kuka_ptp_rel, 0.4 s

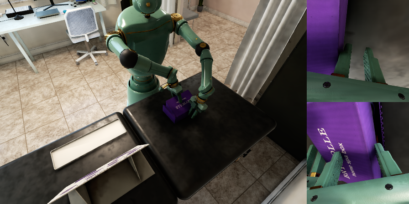R joints 118 12 -127 105 88 -53 24, 512 -17 762, 25 17 -95, -97 2 -25, 56. L joints 93 4 -109 44 134 -64 -43, 640 6 706, 0 -38 -93, 100 -2 1, 22. Torso joints 199. Base. Camera 1070 -554 1578, -57 35 -74, 54 84 -2

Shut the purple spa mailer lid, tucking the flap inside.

R: PTP_REL {A1 -3.25, A2 0.92, A3 2.22, A4 -4.92, A5 16.87, A6 -1.39, A7 -14.06}
R: GRIP(55.1)
L: GRIP(21.7)
